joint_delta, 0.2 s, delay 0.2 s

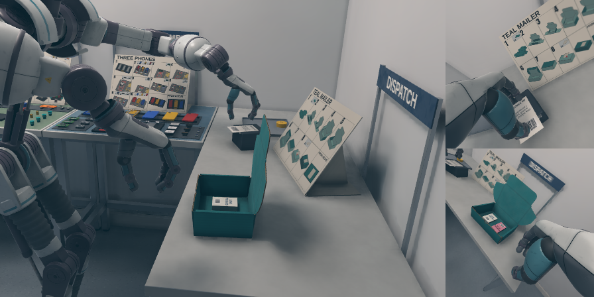R joints 64 107 -62 127 86 -34 7, 483 -493 1049, 0 0 -100, 95 32 0, 36, tips 21 30 153, 30 86 154, 6 86 154. L joints 82 62 -73 116 42 -76 71, 694 294 989, -1 -1 -100, -97 -25 1, 60, tips 21 -18 153, 30 -98 155, 6 -99 155. Torso joints 514. Base. Camera 672 -1303 1447, -3 93 -36, 100 5 4

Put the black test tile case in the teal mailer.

R500500500500500500500501t500500500m500500500 L499527512418503511513499t500500500i500499500m500500500 B500500500
